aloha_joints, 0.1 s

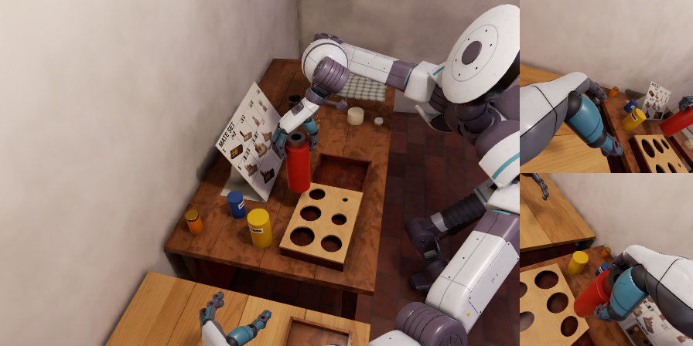R joints 135 47 -72 126 73 -96 71, 648 -98 277, 0 0 -100, 100 7 0, 69, tips 22 13 153, 30 103 154, 5 103 154. L joints 101 35 -18 46 105 -99 1, 880 356 202, -45 -78 -42, -87 50 0, 104, tips 21 4 153, 30 -120 155, 6 -120 154. Torso joints 280. Base. Camera 782 778 1027, 0 -73 -69, -98 12 -13
[1.755, 0.617, -0.322, 0.806, 1.839, -1.729, 0.014, 0.87, 0.021, 0.004, 0.153, 0.030, -0.120, 0.155, 0.006, -0.120, 0.154, 2.352, 0.825, -1.265, 2.197, 1.277, -1.669, 1.246, 0.58, 0.022, 0.013, 0.153, 0.030, 0.103, 0.154, 0.005, 0.103, 0.154, 0.280, 0.000, 0.000, 0.000]

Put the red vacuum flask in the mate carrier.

[1.753, 0.617, -0.321, 0.807, 1.840, -1.728, 0.013, 0.87, 0.022, 0.004, 0.154, 0.030, -0.121, 0.155, 0.006, -0.120, 0.154, 2.348, 0.710, -1.293, 2.153, 1.235, -1.670, 1.296, 0.46, 0.024, 0.045, 0.148, 0.029, 0.081, 0.152, 0.006, 0.091, 0.152, 0.281, 0.000, 0.000, 0.000]
